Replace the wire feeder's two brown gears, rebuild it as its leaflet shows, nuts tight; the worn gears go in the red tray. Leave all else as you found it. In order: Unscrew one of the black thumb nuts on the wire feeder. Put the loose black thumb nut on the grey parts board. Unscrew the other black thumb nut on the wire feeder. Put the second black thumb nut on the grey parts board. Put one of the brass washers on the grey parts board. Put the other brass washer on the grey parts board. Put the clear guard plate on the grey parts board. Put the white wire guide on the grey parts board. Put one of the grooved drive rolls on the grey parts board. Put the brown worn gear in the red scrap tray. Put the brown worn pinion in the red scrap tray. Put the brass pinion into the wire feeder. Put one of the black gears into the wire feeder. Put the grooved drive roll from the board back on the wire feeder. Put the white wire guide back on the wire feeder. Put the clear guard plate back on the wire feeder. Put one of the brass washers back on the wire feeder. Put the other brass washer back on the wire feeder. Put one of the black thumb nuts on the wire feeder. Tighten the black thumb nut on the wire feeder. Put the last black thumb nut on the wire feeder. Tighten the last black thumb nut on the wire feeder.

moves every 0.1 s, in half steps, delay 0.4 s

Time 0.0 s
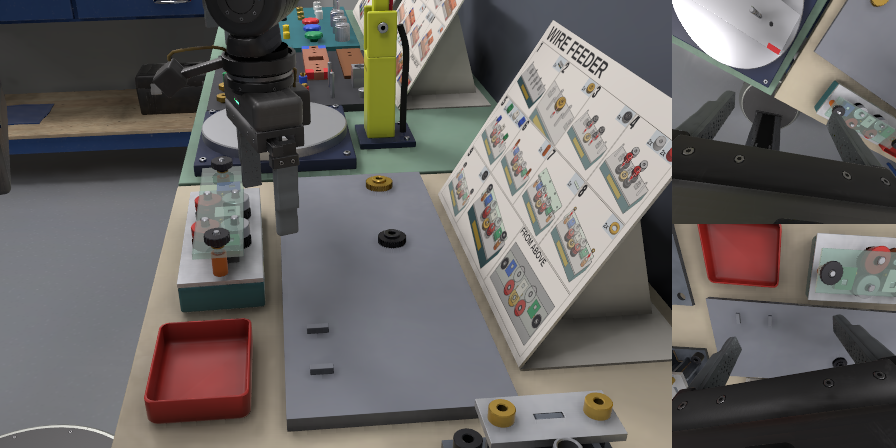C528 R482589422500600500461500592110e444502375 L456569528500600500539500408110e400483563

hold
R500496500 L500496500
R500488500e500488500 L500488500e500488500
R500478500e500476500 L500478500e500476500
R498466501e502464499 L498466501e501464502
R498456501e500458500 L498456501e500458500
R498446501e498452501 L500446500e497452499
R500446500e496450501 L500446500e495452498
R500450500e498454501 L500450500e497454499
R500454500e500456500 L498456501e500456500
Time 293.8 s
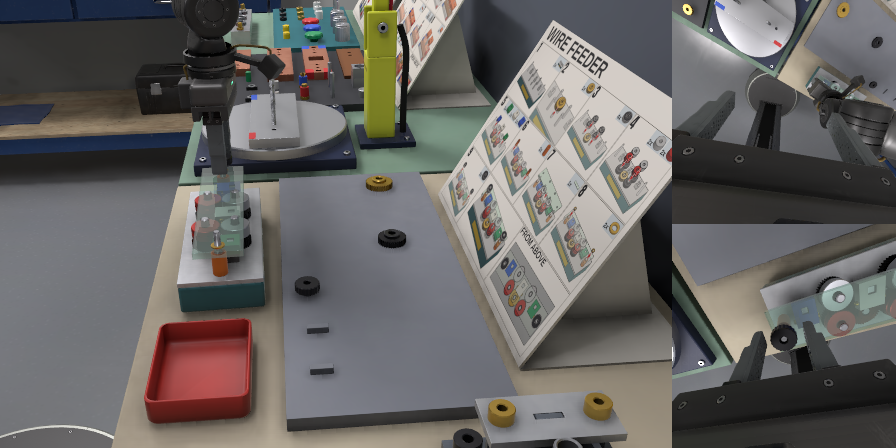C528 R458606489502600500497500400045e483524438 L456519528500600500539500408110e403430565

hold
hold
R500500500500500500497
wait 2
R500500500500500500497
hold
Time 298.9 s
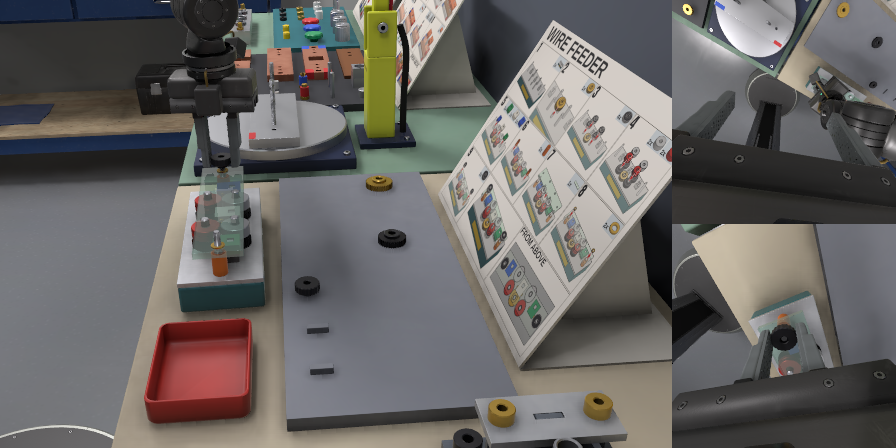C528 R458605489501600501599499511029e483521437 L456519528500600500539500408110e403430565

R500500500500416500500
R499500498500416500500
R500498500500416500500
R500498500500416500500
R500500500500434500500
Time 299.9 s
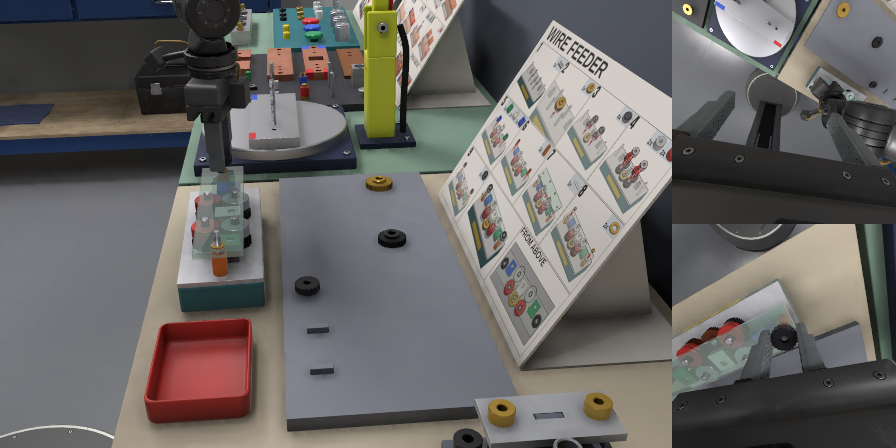C528 R458605489500600501505499600029e484519437 L456519528500600500539500408110e403430565

R500498500
Re501488504
hold
R498498501e502484506
R500496500
R500496500e504484505
hold
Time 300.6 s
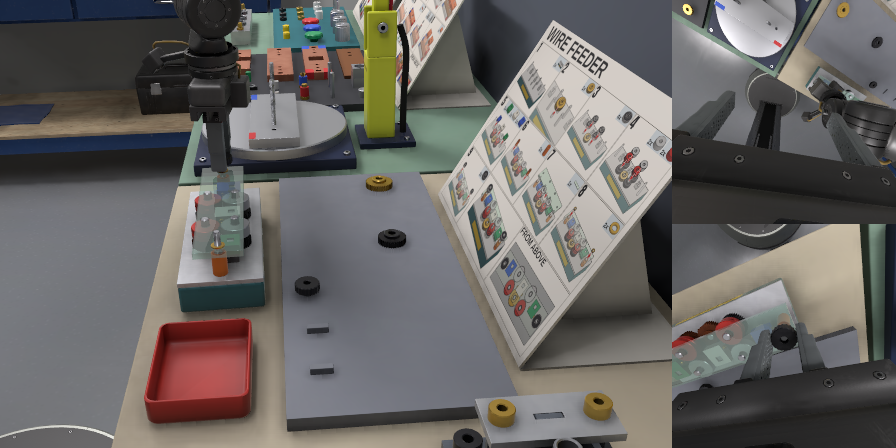C528 R458605489500600501504499600029e484517438 L456519528500600500539500408110e403429565

R498498501
R500496500e501484504
R500496500
Re502484506
hold
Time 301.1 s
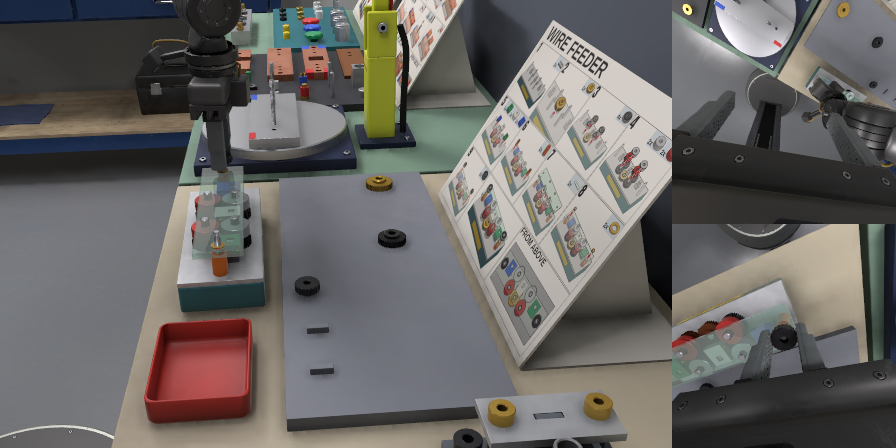C528 R458605489500600501504499600029e485515439 L456519528500600500539500408110e403430564

hold
hold
hold
hold
hold
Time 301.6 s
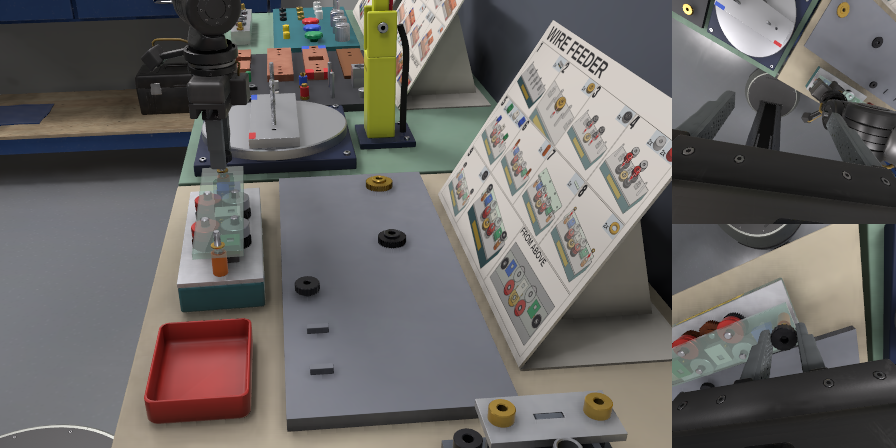C528 R458604489500600501504499600029e485512440 L456519528500600500539500408110e403430565

hold
R500498500500500500490
R500498500500500500490
R498498501500500500490
R498500501
hold
Le492510496
R500492500500502500500
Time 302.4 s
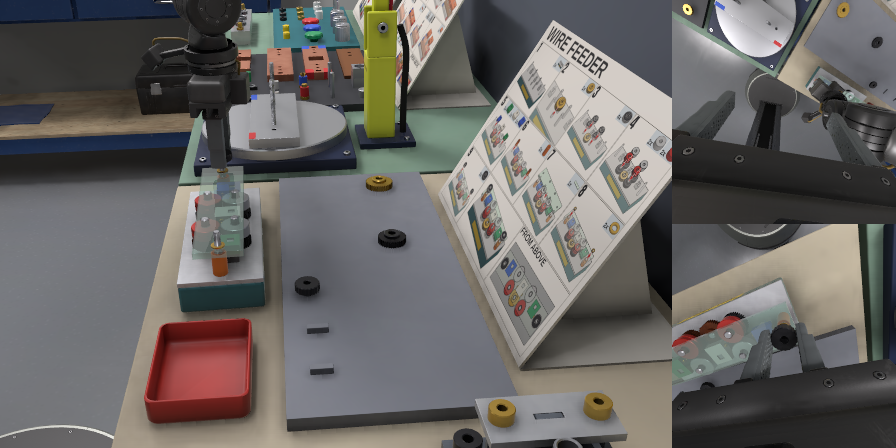C528 R458604489500600501504499600028e485512440 L456519528500600500539500408110e403430565

R500482500500506500500e502476506
R505472502499512498500e502454512
R508474506497520499500
R516482509498528501500
R521494512500532500500
R526502512500534500500
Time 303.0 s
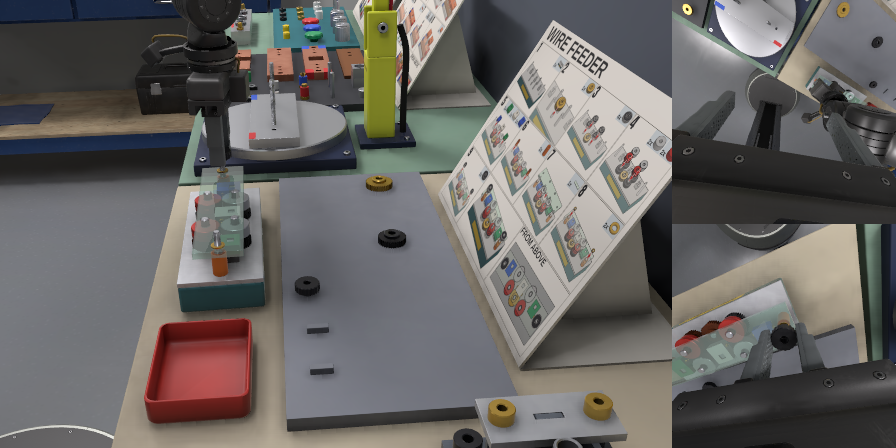C528 R458602489500600501507499600028e485508441 L456519528500600500539500408110e402431564

R526504512500534500500
R524504513500534500500
R522504513502534499500
R524504515502534499500
R524504515500534500500
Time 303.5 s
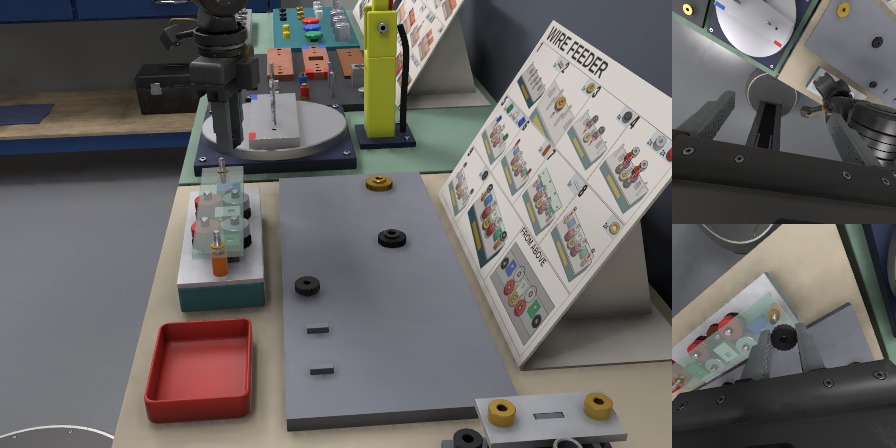C528 R463599492500600500532500595028e485506441 L456519528500600500539500408110e402431564

R524504513500534500500
R524504513500534500500
R524504513500534500500
R524504515499534498500
R524504515499534498500
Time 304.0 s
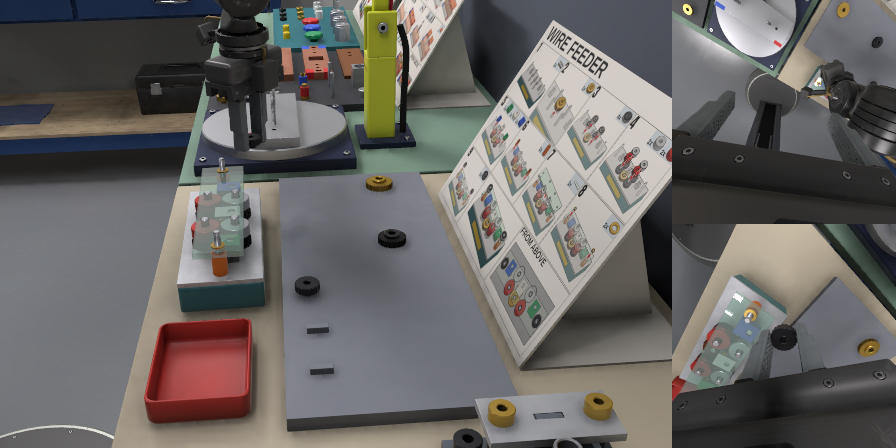C528 R469601495500600500559500581028e485508442 L456519528500600500539500408110e402431564

R524504513500534500500
R523510511502534499500
R520518510502534499500
R519524510500534500500
R519524510500534500500
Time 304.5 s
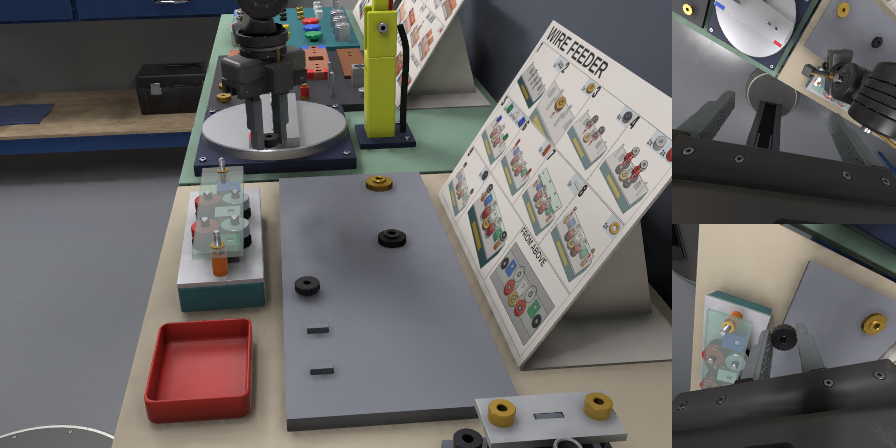C528 R475602499500600500581500559028e485509444 L456519528500600500539500408110e402431564

R519524510499534498500e497514510
R520524508499534498500
R517528507500530500500
R513536506500524500500
R506548504502514499500
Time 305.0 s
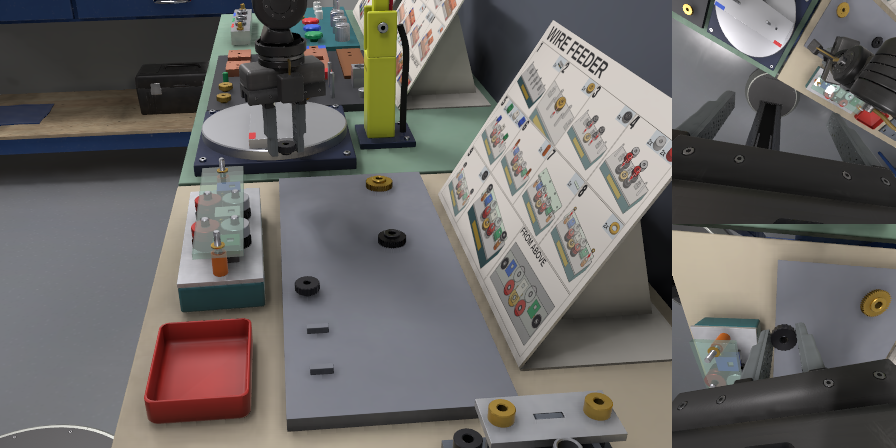C528 R481607501500600500595500532028e484514446 L456519528500600500539500408110e402431564

R503556501
R500548500
R500532500
R500514500
hold
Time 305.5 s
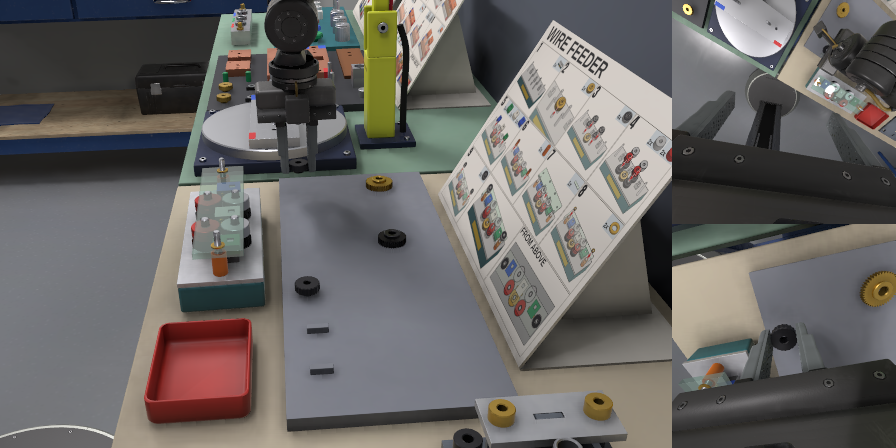C528 R484617503500600500599500512028e483521449 L456519528500600500539500408110e402431564

R500500500
hold
hold
hold
hold
R498500501
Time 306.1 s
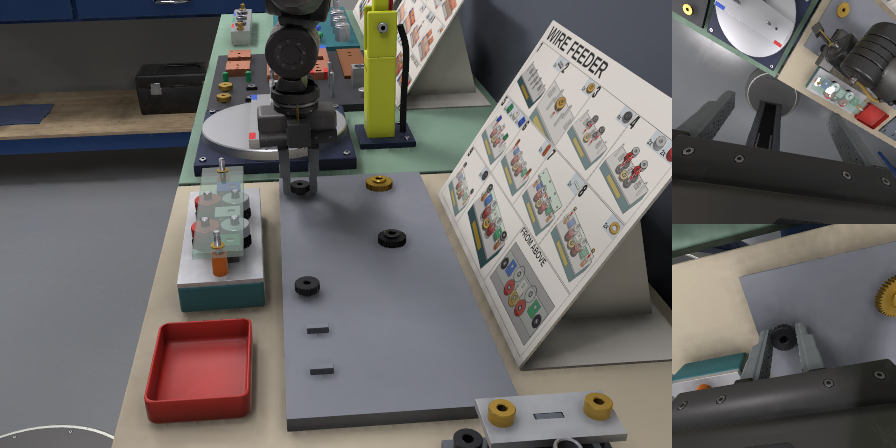C528 R484623503501600501599499512028e482524449 L456519528500600500539500408110e402431564

R498502501
R498504501
R500504500
R500504500
R500504500
R500504500
R500500500
hold
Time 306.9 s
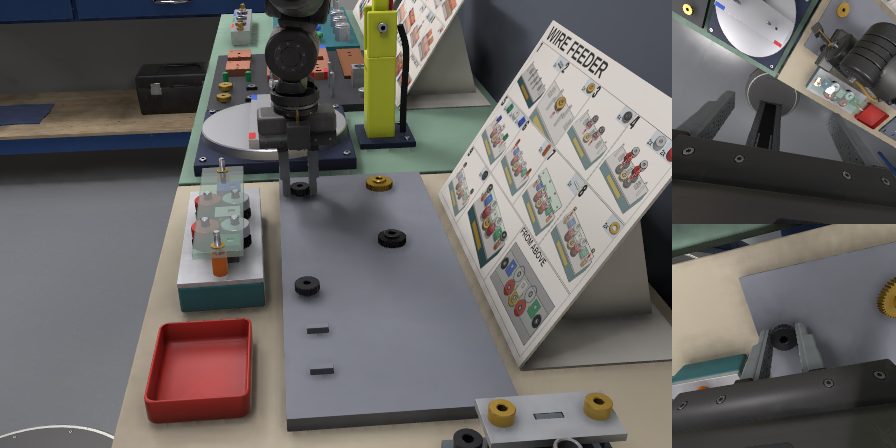C528 R484624503501600501599499512028e482525449 L456519528500600500539500408110e402431564

hold
hold
hold
hold
hold
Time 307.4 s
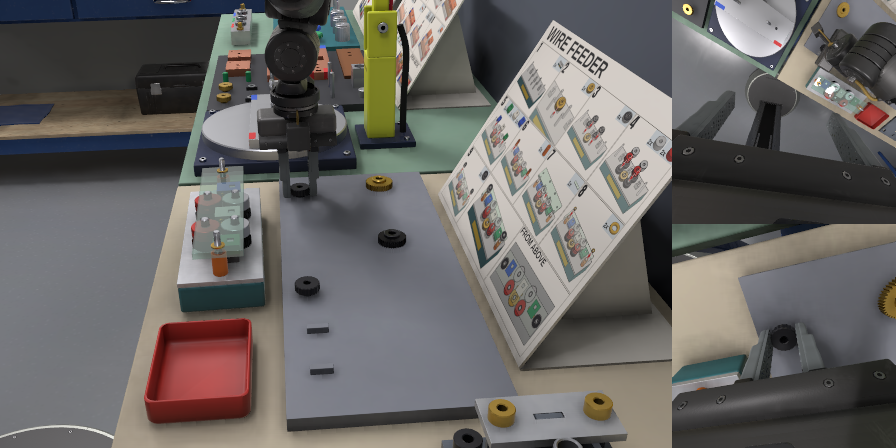C528 R484624503500600501599499512028e482525449 L456519528500600500539500408110e402431564

R500500500498500501500
hold
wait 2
R500500500500500500515
R500500500500500500512
hold
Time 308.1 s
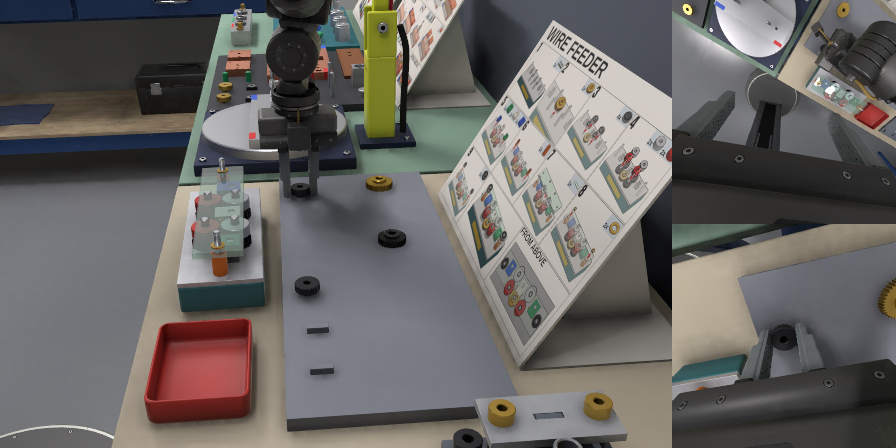C528 R484624503500600500599500512028e482525450 L456519528500600500539500408110e402431564

hold
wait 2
R498490501 Le492510496
R497480499
R497462497
R494446496500500500503
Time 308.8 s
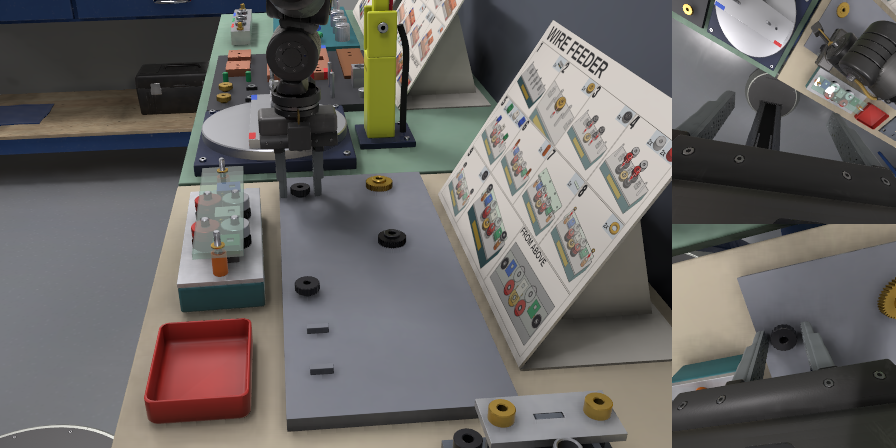C528 R484624503500600500599500512040e481525450 L456519528500600500539500408110e402431564

R485442493
R475442490500500500495e509456484
R471442485e509446488
R468444482500500500490e507438491
R460456478
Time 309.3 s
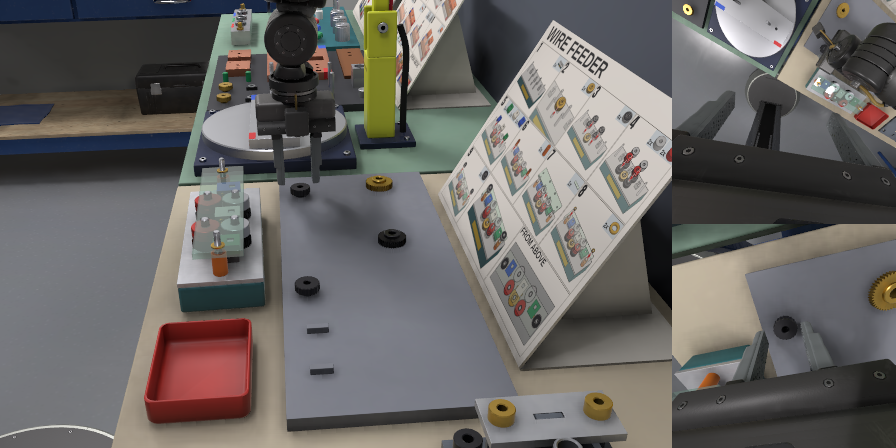C528 R483615502500600500599500512043e484520447 L456519528500600500539500408110e401433564

R450474473
R445484471e504470492
R445484471498500501495
R444486469
R445492471e501494496
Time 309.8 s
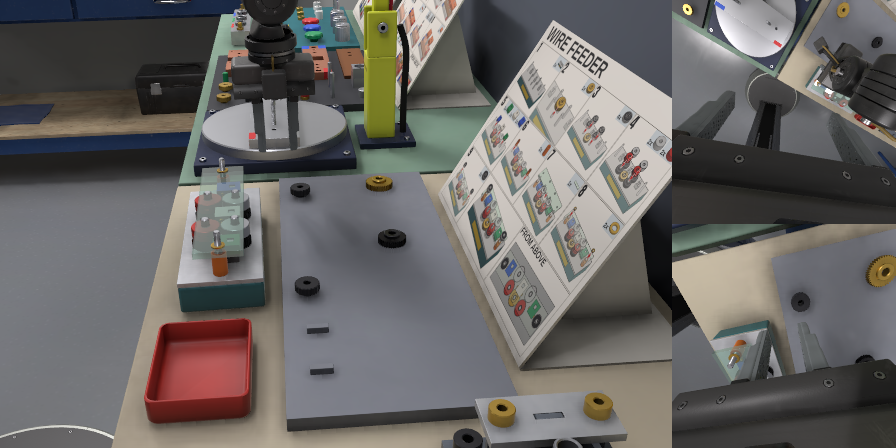C528 R474602498501600501599499512033e485508443 L456519528500600500539500408110e401433564

R458514477
R472534487
R487540494
R497528499500500500503
R500514500
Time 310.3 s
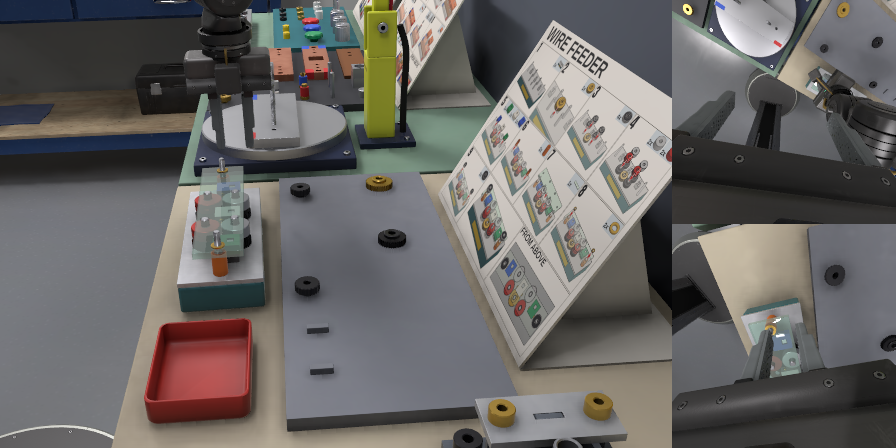C528 R461599490501600500599499512028e485505442 L456519528500600500539500408110e401432564

hold
hold
R500500500500500500495
hold
hold
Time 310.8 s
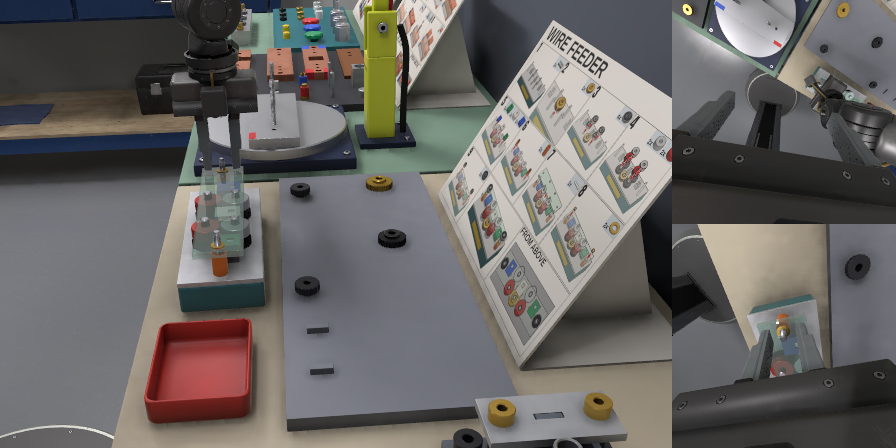C528 R458606489501600500599499512031e485510443 L456519528500600500539500408110e401432564

hold
hold
hold
hold
hold
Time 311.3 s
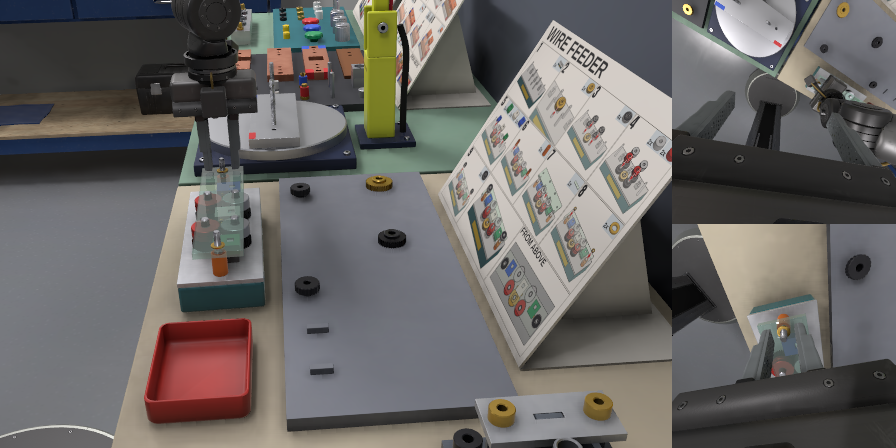C528 R458606489501600500599499512026e485510443 L456519528500600500539500408110e401432564

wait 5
R500502500
hold
R497504499
hold
R498502501
R500502500
hold
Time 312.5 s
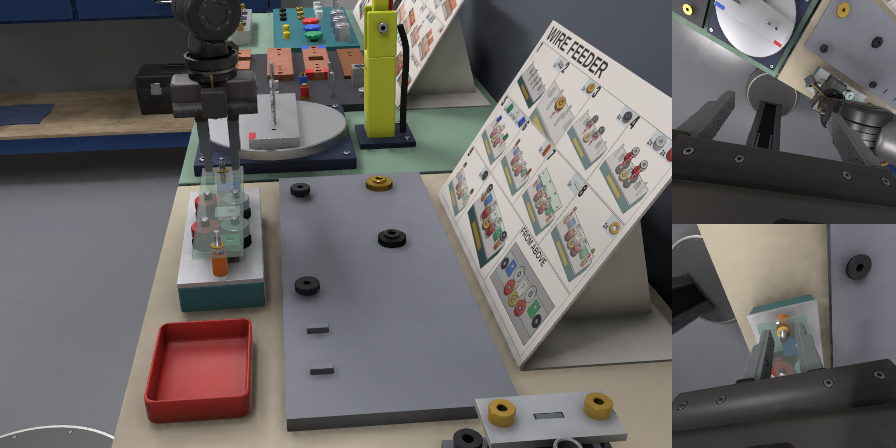C528 R458607489501600500599499512026e485510443 L456519528500600500539500408110e401432564

R500502500
R501502502
R501504502
R500504500
R500500500
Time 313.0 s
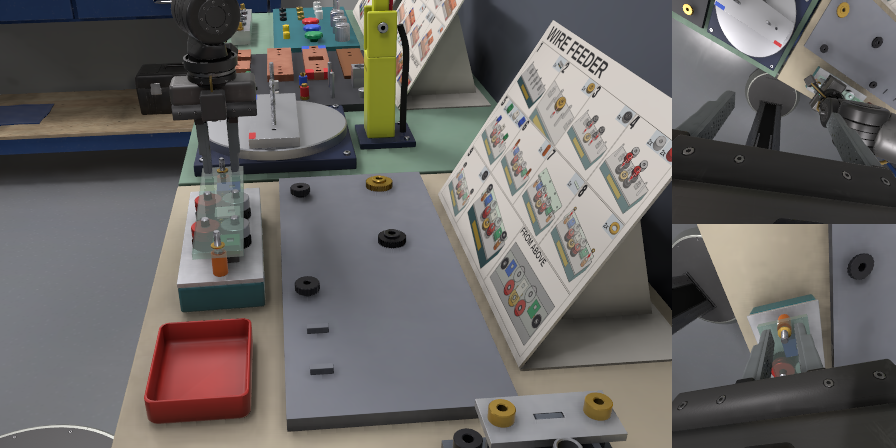C528 R458607489501600500599499512026e485511443 L456519528500600500539500408110e401432564

hold
hold
hold
hold
hold
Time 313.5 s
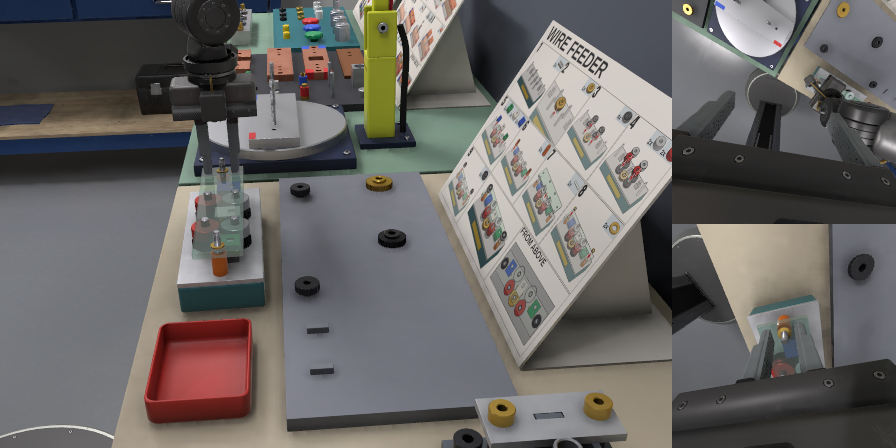C528 R458608489501600500599499512026e485511443 L456519528500600500539500408110e401432564

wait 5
R500500500500500500497
hold
R502500499500500500497
hold
hold
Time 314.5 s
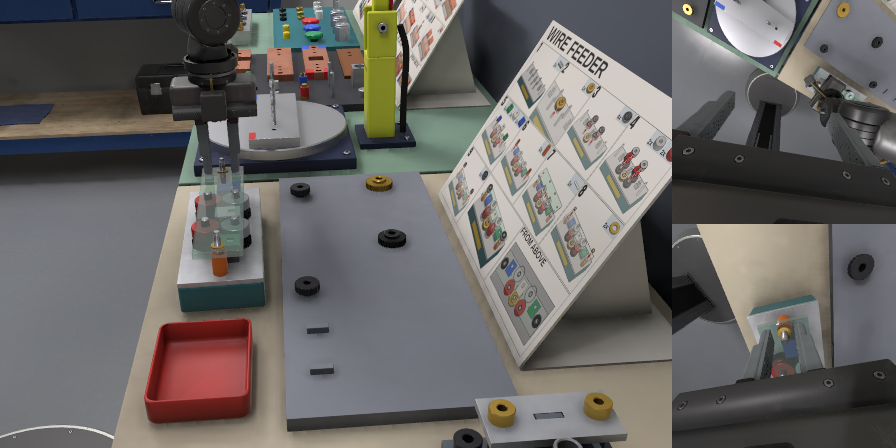C528 R458608489501600500599499512023e485511443 L456519528500600500539500408110e401432564

R500500500500500500497
hold
R498500501500500500497
hold
R500500500500500500497
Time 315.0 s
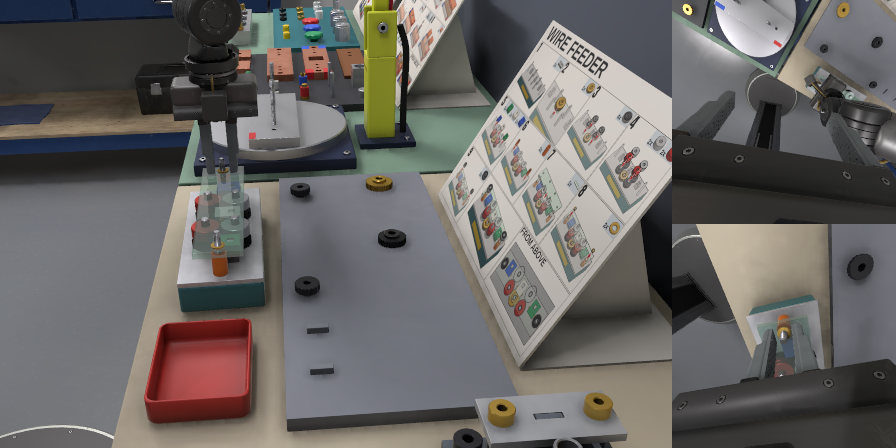C528 R458608489501600500599500512017e485511442 L456519528500600500539500408110e401432564

hold
R500500500
hold
hold
hold
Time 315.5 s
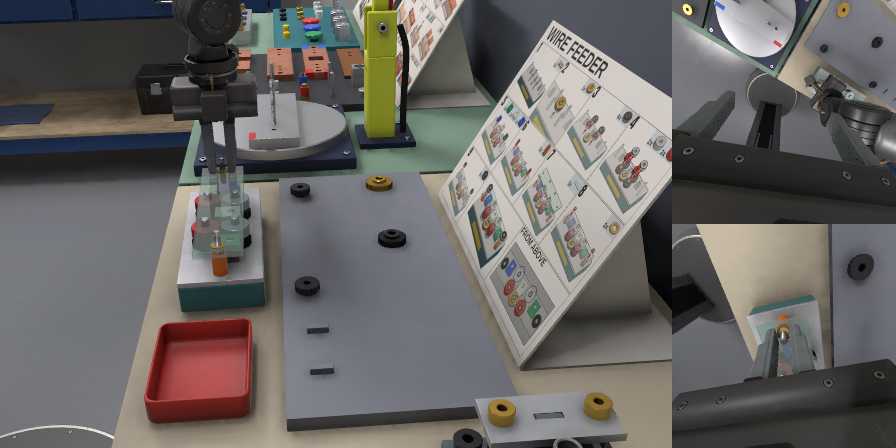C528 R458608489500600500599500512014e485511442 L456519528500600500539500408110e401432564

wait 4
R500498500
R500494500
R500490500
R500488500
R500486500
R500484500
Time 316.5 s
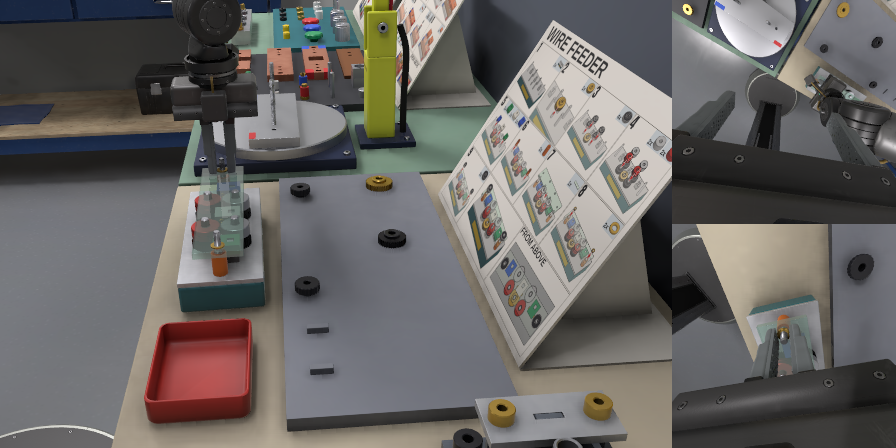C528 R458607489500600500599500512014e485511443 L456519528500600500539500408110e401432564

R500482500
R500482500
R500484500
R498486501
R498490501
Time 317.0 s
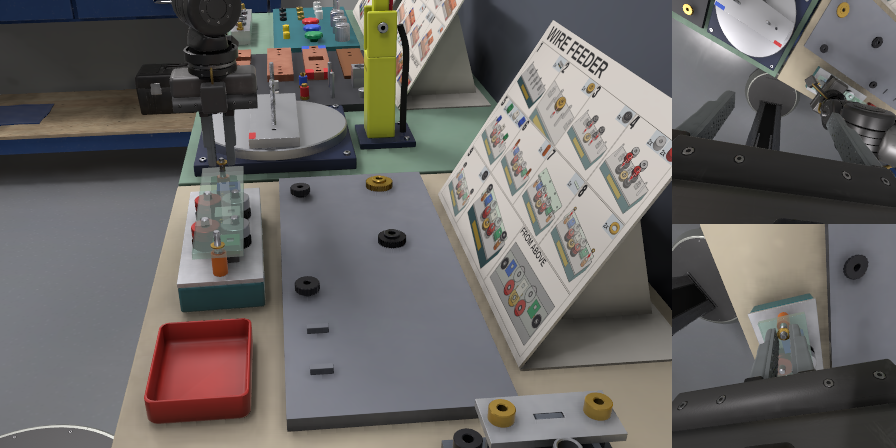C528 R458604489500600500599500512014e485508442 L456519528500600500539500408110e401432564

R498492501
hold
hold
hold
hold
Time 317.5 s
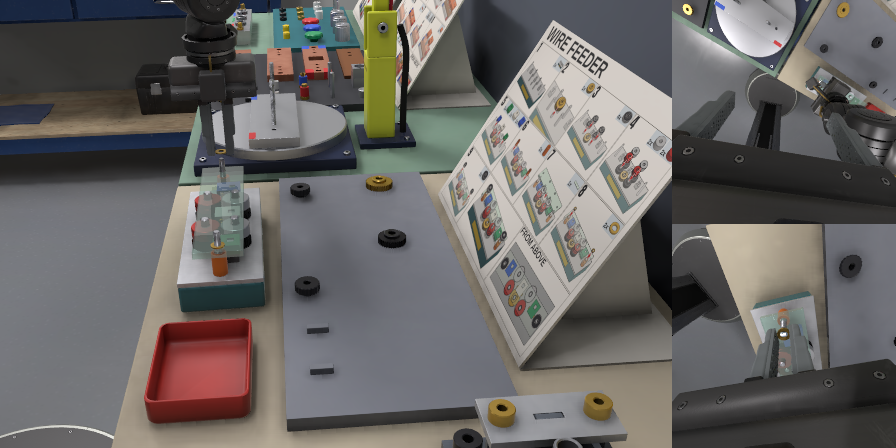C528 R458600489501600500599500512014e485505442 L456519528500600500539500408110e401432564

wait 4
R508498493
R520496484
R539492471
R554490460
R553494447
R547502436
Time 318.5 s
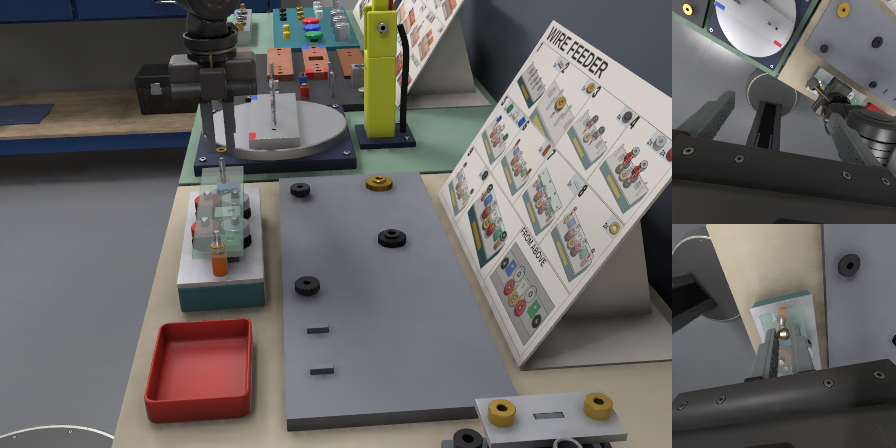C528 R460600488501600500599500512014e486505440 L456519528500600500539500408110e401432564

R538508429
R535510424e490498419
R529514422
R531514421
R531516421
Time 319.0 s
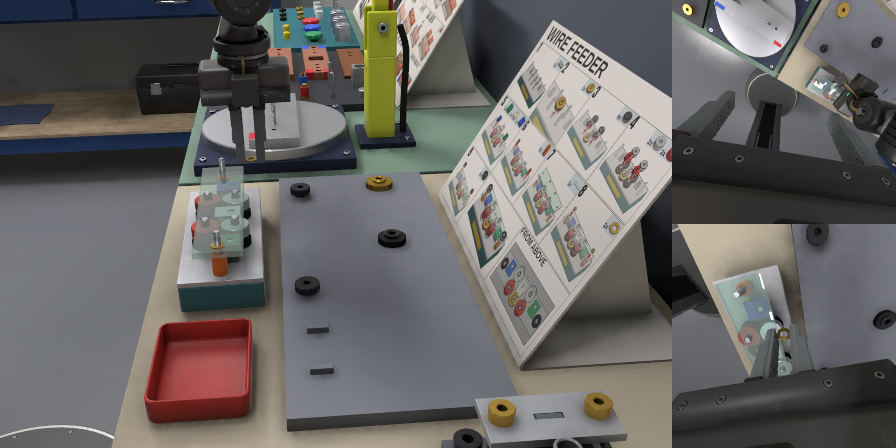C528 R472599474500600500599500512014e485504421 L456519528500600500539500408110e401432564

R532514423
R530514423
R529514422
R530514423
R530514423
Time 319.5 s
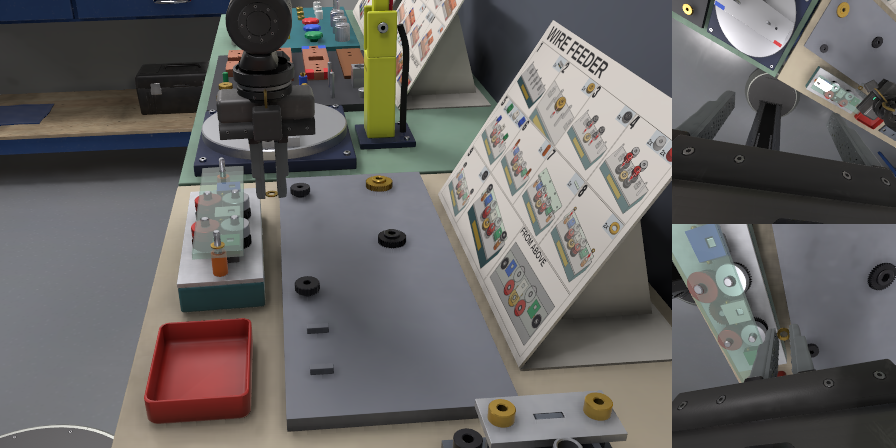C528 R480603454500600500599500512014e480505401 L456519528500600500539500408110e402432564

R532514423e469498443
R532514423
R529522426
R523532432
R517544441
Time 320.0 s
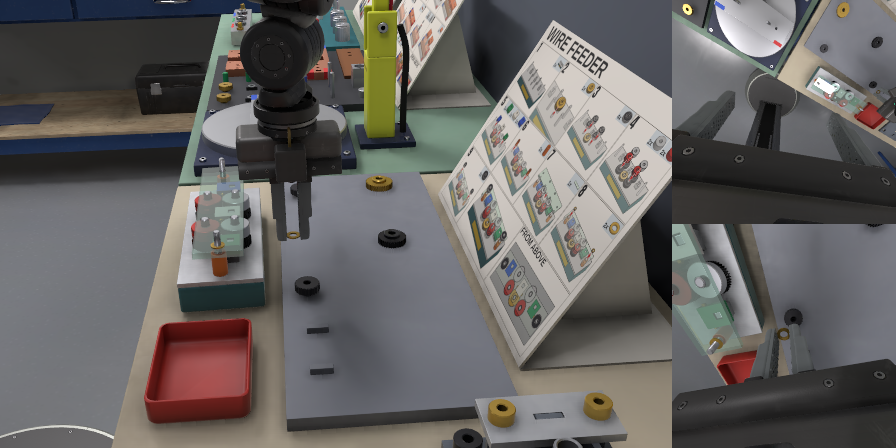C528 R488607434500600500599500512014e472506384 L456519528500600500539500408110e401432564

R515548452
R509544471
R503532490
R500516500
hold
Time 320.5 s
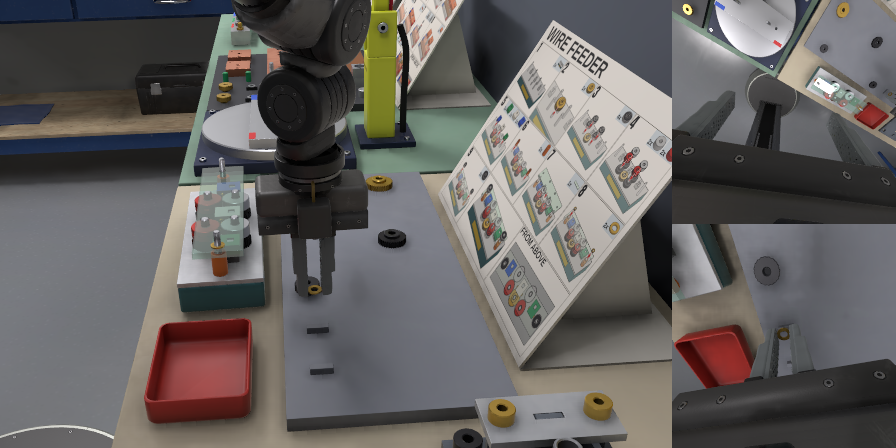C528 R494616417500600500599500512014e467510376 L456519528500600500539500408110e401432564

hold
hold
hold
hold
hold
hold
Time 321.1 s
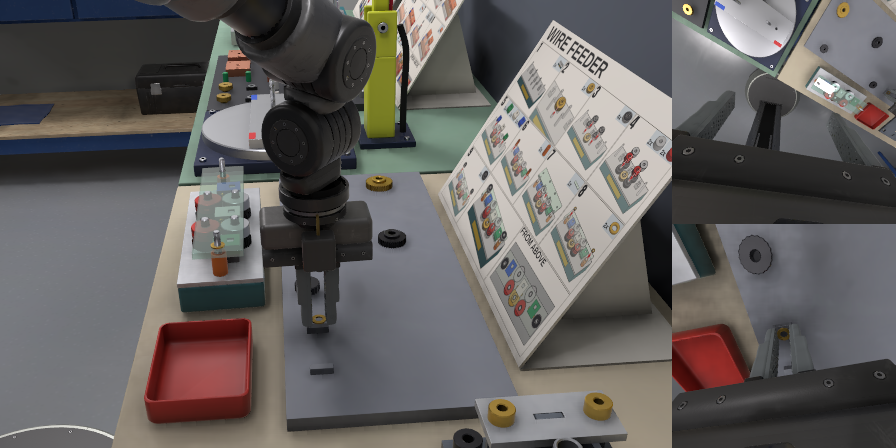C528 R494620416500600500599500512014e467512376 L456519528500600500539500408110e401432564

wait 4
R501502502
hold
R499502503
R498502501
R498504501
R500504500
R500504500
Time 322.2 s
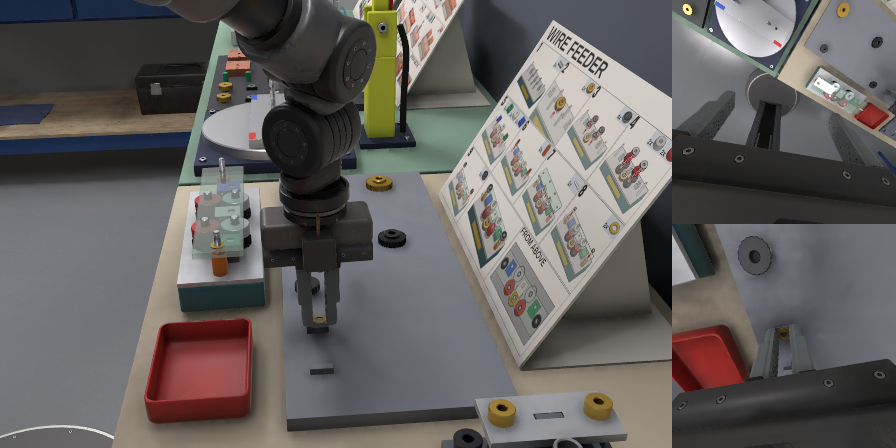C528 R494620416500600500599500512014e467512377 L456519528500600500539500408110e401432564

hold
R499502503
R499504503
hold
R500504500
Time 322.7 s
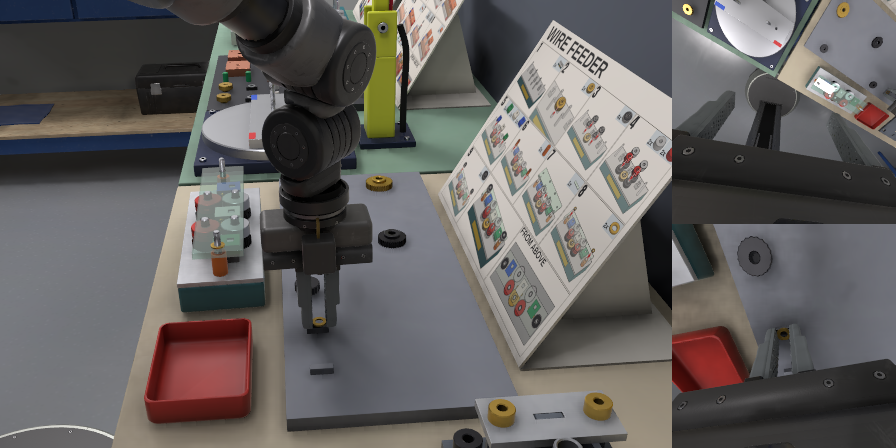C528 R494621416500600500599500512014e467513377 L456519528500600500539500408110e401432564

R500504500
R500504500
R500500500
hold
hold
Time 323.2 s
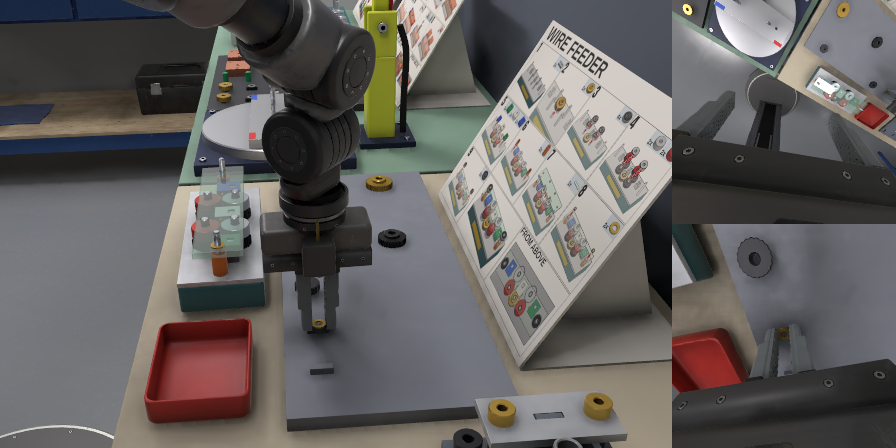C528 R494622416500600500599500512014e468513377 L456519528500600500539500408110e401432564

hold
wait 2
R500500500500500500504
hold
R500500500500500500512
hold
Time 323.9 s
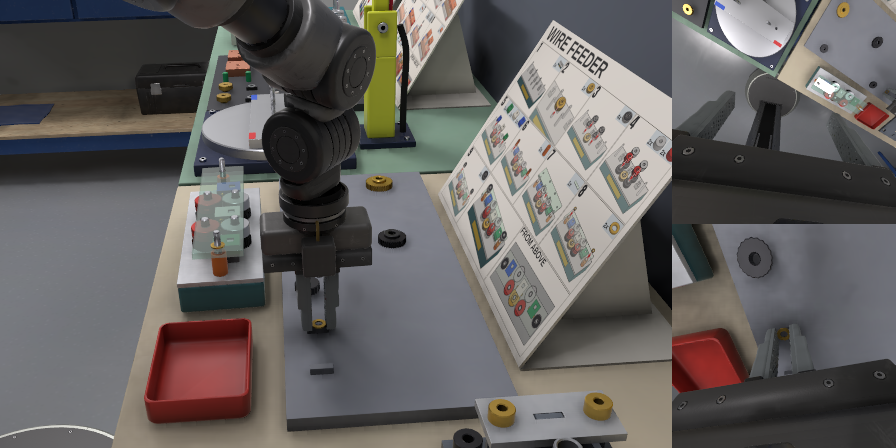C528 R494622416500600500599500512014e468513377 L456519528500600500539500408110e401432564

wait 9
R500490500
R498480501
R492464507
R483452512
R477446519
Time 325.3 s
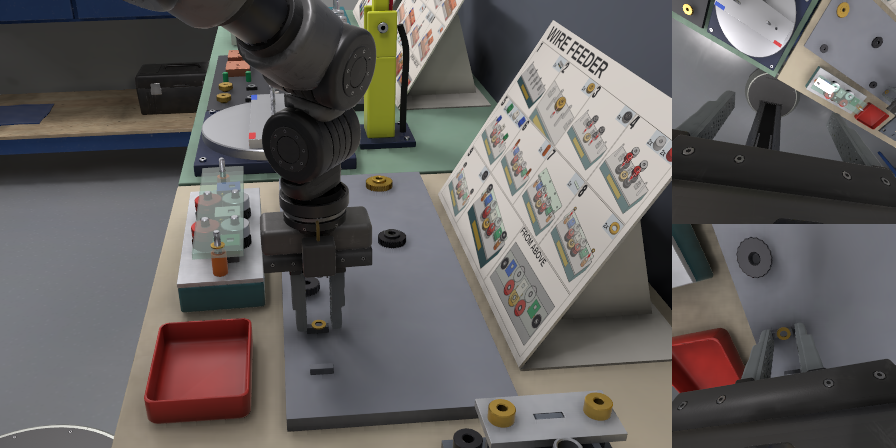C528 R494622416500600500599500512026e467513377 L456519528500600500539500408110e401432564

R469448526
R462454531
R458458530
R451468530
R446476532
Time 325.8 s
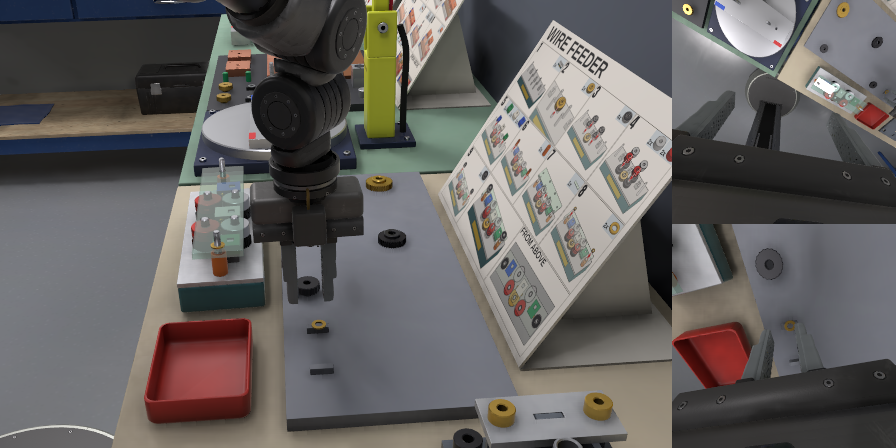C528 R490611419501600500599499512026e466508374 L456519528500600500539500408110e401432564

R444480535
R444480535
R444482535e516490522 Le500500500
R446488532
R457510524
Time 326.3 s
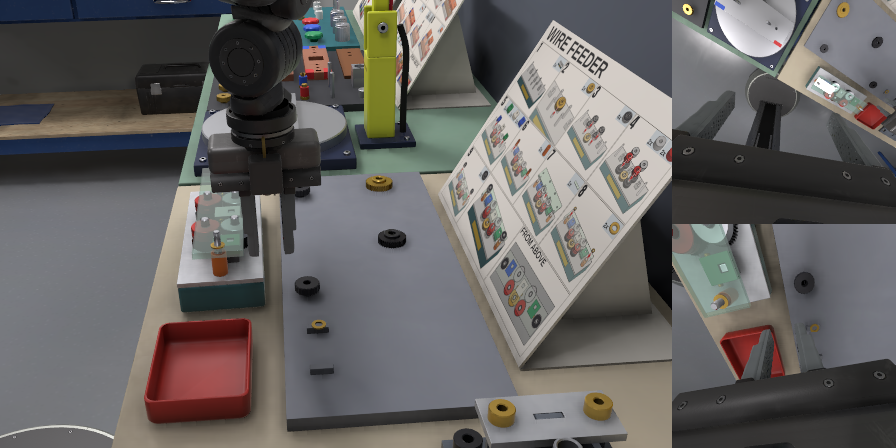C528 R478603427501600500599499512026e466505375 L456519528500600500539500408110e401432564

R469532515
R484538508
R495528504
R500514500
R500504500
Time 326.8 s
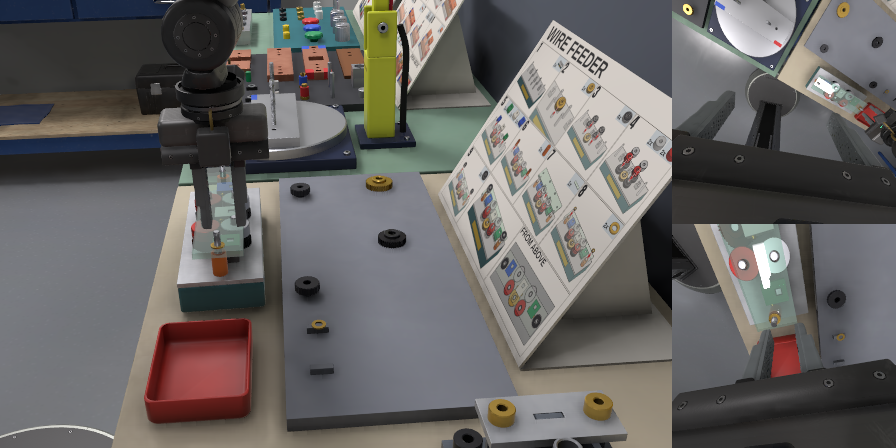C528 R466601435501600500599499512026e471506381 L456519528500600500539500408110e401432564

hold
hold
hold
hold
hold
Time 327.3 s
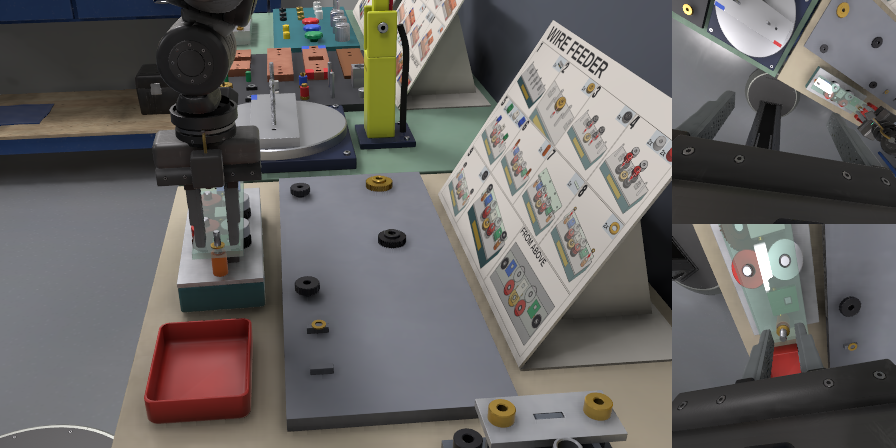C528 R465606435500600500599500512026e471509382 L456519528500600500539500408110e401432564

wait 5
R500502500
hold
hold
R498502501
hold
R501502502
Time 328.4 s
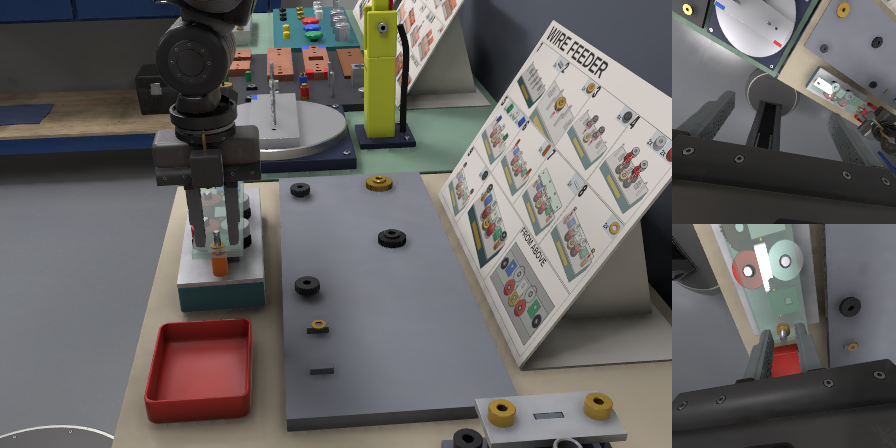C528 R465607435500600500599500512026e471509382 L456519528500600500539500408110e401432564

R501502502
hold
R498502501
R498504501
hold
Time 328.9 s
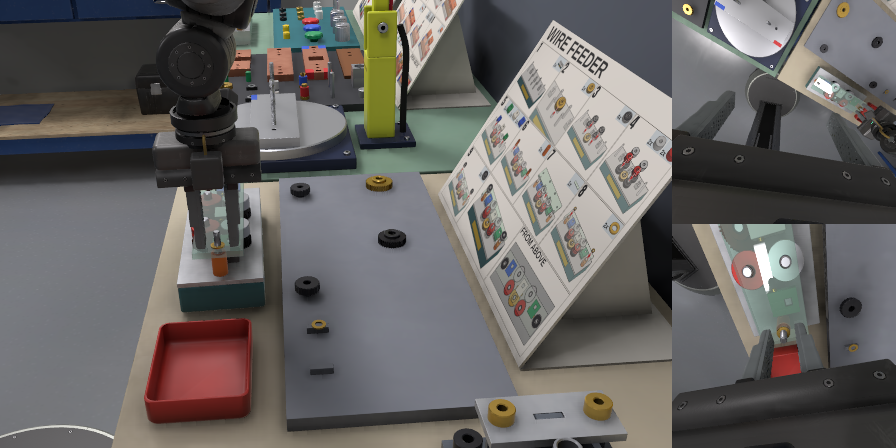C528 R465607436500600500599500512026e471509383 L456519528500600500539500408110e401432564

R500502500
R500500500
hold
hold
hold
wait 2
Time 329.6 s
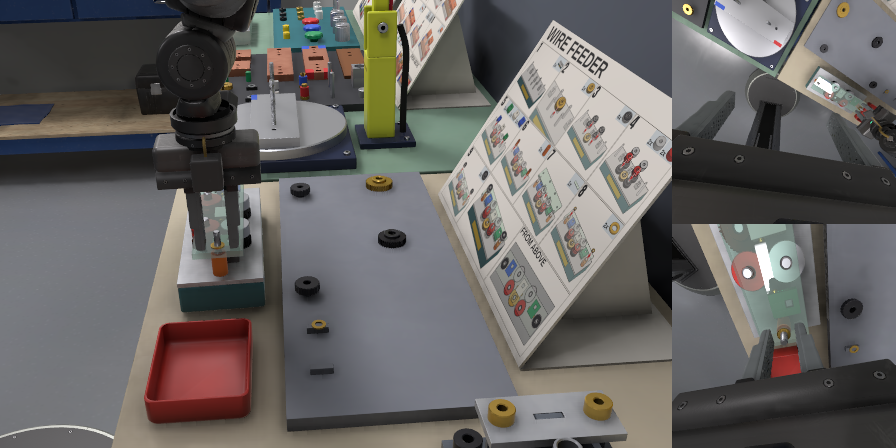C528 R465608436500600500599500512026e471510383 L456519528500600500539500408110e401432564

R500500500500500500497
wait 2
R500500500500500500497
hold
R500500500500500500497
hold
R500500500500500500497
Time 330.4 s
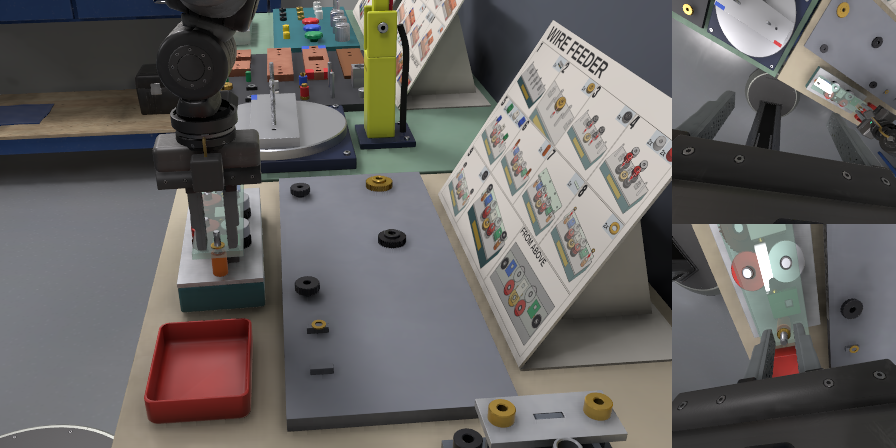C528 R465608436500600500599500512020e471510383 L456519528500600500539500408110e401432564

hold
R500500500500500500497
hold
hold
hold
